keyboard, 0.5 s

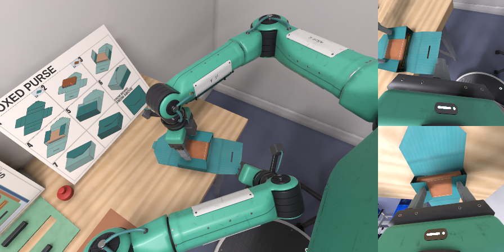R -32 604 344, 26 97 -5, 20 0 98, 80. L 132 639 278, -21 73 65, 89 42 -18, 0. Base. Camera 645, -5 82 57, 100 6 0

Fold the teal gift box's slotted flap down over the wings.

L> a7 r26 i1 e1
